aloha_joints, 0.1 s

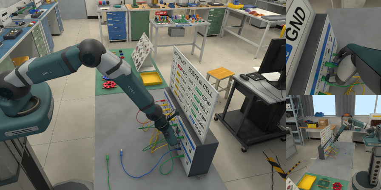R joints 17 61 84 4 109, 720 -179 170, 71 37 -60, -15 -74 -65, 15, tips 17 26 106, 17 68 108, 6 43 74. Torso joints 822. Base. Camera 333 -722 889, 27 77 -58, 95 -32 1
[0.305, 1.073, 1.474, 0.075, 1.896, 0.15, 0.017, 0.026, 0.106, 0.017, 0.068, 0.108, 0.006, 0.043, 0.074, 0.822, 0.000, 0.000, 0.000]

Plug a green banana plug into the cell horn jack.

[0.324, 0.952, 1.682, -0.034, 1.814, 0.15, 0.017, 0.027, 0.106, 0.016, 0.068, 0.108, 0.006, 0.044, 0.075, 0.822, 0.000, 0.000, 0.000]
